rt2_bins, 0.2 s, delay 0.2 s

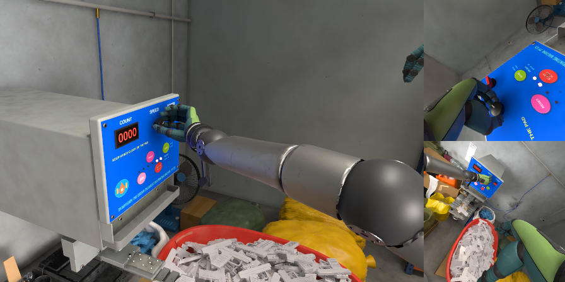R 391 0 1509, 0 0 -100, 89 46 0, 96, tips 15 -12 123, 21 106 124, 4 106 125, -13 107 122, -28 104 102. L 831 443 1347, 85 53 0, -53 85 -5, 24, tips 15 -26 124, 21 -67 126, 4 -64 126, -12 -57 122, -28 -58 109. Camera 165 754 1570, 76 -55 -34, -57 -82 5

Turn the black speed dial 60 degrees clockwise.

0 128 128 128 128 128 128 0 128 128 128 128 128 128 128 128 128 128 128 128 128 128 128 107 114 128 128 128 128 157 128 134 128 128 123 128 128 122 128 128 120 128 128 120 128
